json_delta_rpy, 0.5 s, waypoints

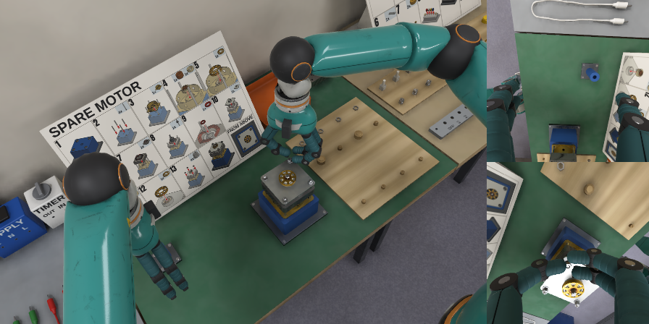R 549 -93 130, -5 9 -99, -92 -39 1, 3, tips 0 -11 129, 12 7 129, -12 12 131. L 596 225 172, 0 0 -100, 97 -25 0, 126, tips 0 76 146, 12 -74 147, -12 -74 147. Base. Camera 277 262 778, 44 -36 -82, -75 -65 -11

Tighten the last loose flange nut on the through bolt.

{"right": {"position": {"x": 2.1, "y": 1.5, "z": -0.5}, "rotation": {"roll": 0.7, "pitch": -1.7, "yaw": 19.8}, "grip": 0.00, "thumb": {"thumb_x": 0.0, "thumb_y": 3.2, "thumb_z": -0.8}, "index": {"index_x": 0.0, "index_y": -2.2, "index_z": 0.8}, "middle": {"middle_x": 0.0, "middle_y": -4.6, "middle_z": -0.5}}, "left": {"position": {"x": -0.2, "y": 0.0, "z": -0.4}, "thumb": {"thumb_x": 0.0, "thumb_y": -0.1, "thumb_z": 0.1}, "index": {"index_x": 0.0, "index_y": 0.1, "index_z": 0.1}, "middle": {"middle_x": 0.0, "middle_y": 0.1, "middle_z": 0.1}}}
